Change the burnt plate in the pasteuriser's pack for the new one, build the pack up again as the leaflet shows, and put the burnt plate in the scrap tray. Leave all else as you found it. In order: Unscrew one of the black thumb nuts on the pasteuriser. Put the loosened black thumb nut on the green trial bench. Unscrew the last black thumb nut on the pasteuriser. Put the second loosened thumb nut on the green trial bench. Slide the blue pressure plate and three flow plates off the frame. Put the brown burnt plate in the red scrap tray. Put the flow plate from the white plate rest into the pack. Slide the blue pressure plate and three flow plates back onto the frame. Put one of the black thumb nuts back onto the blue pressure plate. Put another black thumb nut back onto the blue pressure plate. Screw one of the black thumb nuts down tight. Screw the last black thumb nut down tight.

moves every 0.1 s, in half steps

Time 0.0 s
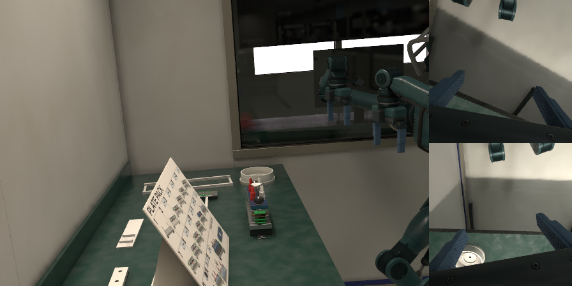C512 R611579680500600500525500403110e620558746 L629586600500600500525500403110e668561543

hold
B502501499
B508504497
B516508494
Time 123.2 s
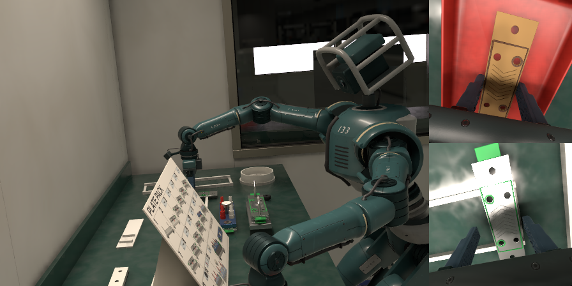C512 R469633672500600500500500600070e541563689 L513639432500600500509500600051e578580469

L501502498500500500517
hold
hold
hold
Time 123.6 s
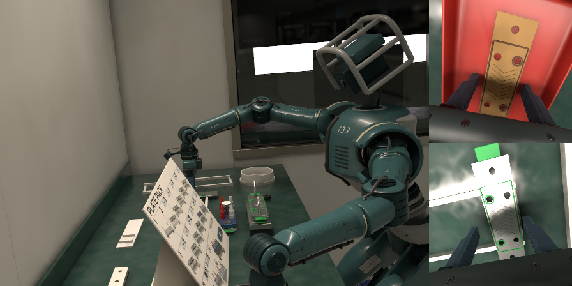C512 R469633672500600500500500600070e541563689 L513639431500600500509500600068e578580470

hold
hold
R499502502500502500494 L500476500
R498504506 L501452503500498500500
R498506506 L503442511500492500500
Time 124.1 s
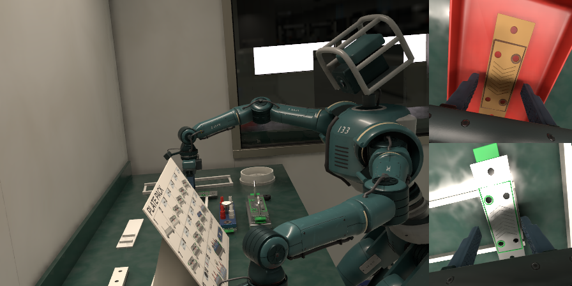C512 R469634673500600500501500600064e541563689 L513634432500600500508500600068e578579469

R498504506 L503446518500486500500
R498504506 L505446518500482500500
R498506506 L508446521500482500476
R499508504 L512460548500480500500
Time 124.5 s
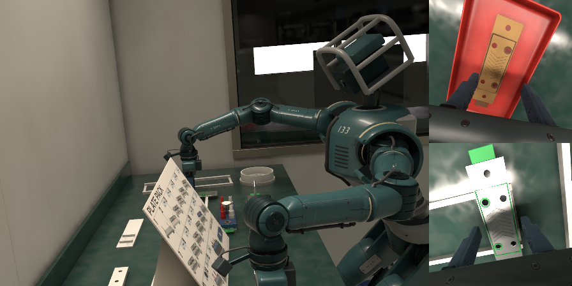C512 R468635674500600500501500600064e540564689 L515621436500600500496500600067e582576468

R500508500 L516476574500480500500
R500510500 L518484588500478500500
R500510500 L519486590503478499500
R498508499 L520484593503478499500
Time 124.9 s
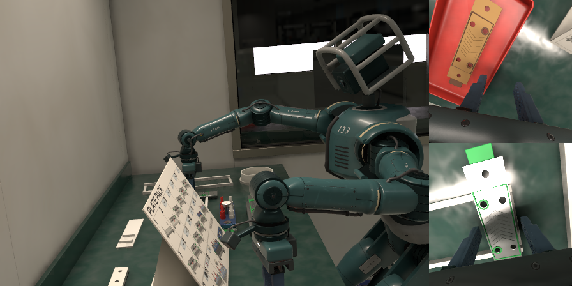C512 R468637674500600500501500600064e540565689 L518617451500600499482501598044e591576465

R498506499 L520480593503478499500
R500504500 L519480592502480501500
L517482590502480501500
L519482590503478499500
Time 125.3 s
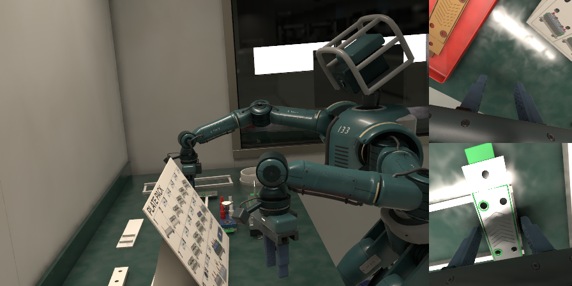C512 R468638674500600500501500600064e540566689 L522613473499600499464500593044e595576465

L519482590501478498500
L517480590501478498500
L515480589503478499500
L517482590502480501500
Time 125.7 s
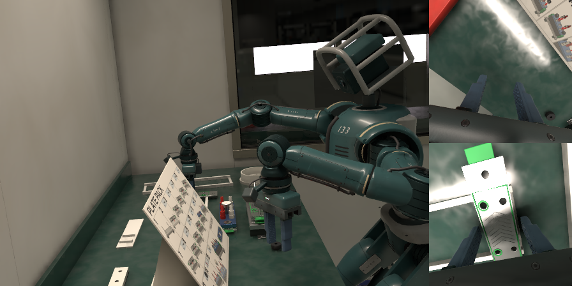C512 R468638674500600500501500600064e540566689 L526609491500600499451501587044e593576465

L519486592502480501500e475486507
L519484590503478499500
L517482590503478499500
L524490583501476498500
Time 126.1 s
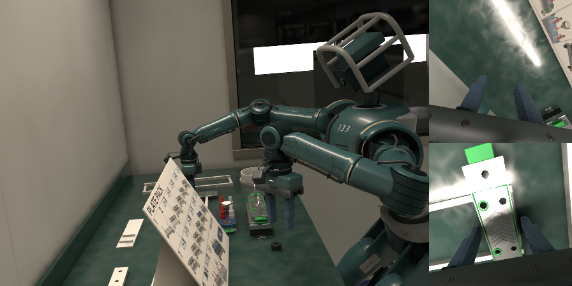C512 R468638674500600500501500600064e540565689 L531604513499600500436500576044e586573467

L532496582501476498500e469486511
L538500584502474501500
L536500583502474501500
L534502583501474498500
